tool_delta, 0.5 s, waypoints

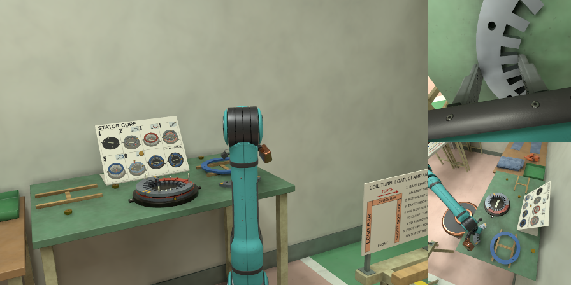R 103 624 1756, 0 100 -1, -38 1 92, 51. Base. Camera 641, -1 24 97, 100 5 0

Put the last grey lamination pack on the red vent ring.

R539516411499500464490 B499500500
